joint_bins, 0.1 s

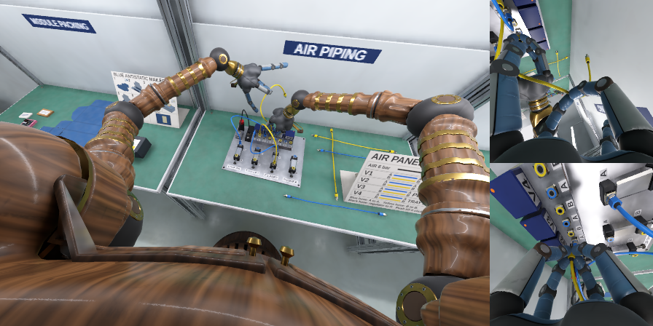R joints 21 86 -116 80 95 -43 -58, 772 33 123, 12 34 -93, -44 86 25, 9, tips 0 -13 178, 14 0 178, 1 15 178, -15 0 178. L joints 47 68 -80 89 95 -52 -110, 843 87 330, 33 -73 -60, 82 54 -20, 0, tips 0 8 163, 116 0 177, -2 -9 164, -129 0 171. Torso joints 440. Base. Camera 105 19 868, 49 13 -87, 25 -97 0

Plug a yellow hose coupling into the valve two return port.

127 128 128 128 127 127 130 0 128 128 128 128 128 128 128 128 128 128 128 128 127 127 129 124 132 125 118 0 128 128 128 128 128 128 128 128 128 128 128 128 124 128 128 128
